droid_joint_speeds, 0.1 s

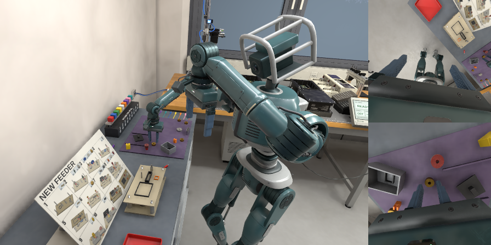R joints 47 83 -72 99 -99 67 -41, 363 -476 45, 0 0 -100, 84 -54 0, 33. L joints 118 27 -76 89 -63 116 -109, 403 105 476, 0 0 -100, 0 -100 0, 110. Torso joints 454. Base. Camera 721 656 824, -39 -79 -48, -91 41 5

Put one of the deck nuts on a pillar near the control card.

[-0.06, -0.05, -0.03, -0.05, -0.04, -0.08, 0.01, 0.70, 0.00, 0.00, 0.00, 0.00, 0.00, 0.00, 0.00, 0.00, 0.000, 0.000, 0.000, 0.00]
